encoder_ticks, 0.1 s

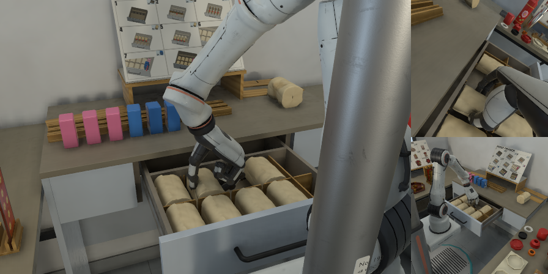R joints -20 8 126 -47 62 116, 496 71 62, 12 24 -96, 0 -97 -24, 60, tips 21 23 177, 33 104 178, 9 104 178, -14 58 85, -30 58 76. Torso joints 390. Base. Camera -231 335 583, 85 -30 -44, -34 -94 -1
1824,2136,3484,1518,2752,3368,60,21,23,177,33,104,178,9,104,178,-14,58,85,-30,58,76,390,0,0,2048

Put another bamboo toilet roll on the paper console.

1826,2120,3480,1518,2771,3347,43,21,30,176,33,101,177,9,100,177,-15,59,84,-30,58,76,390,0,0,2048
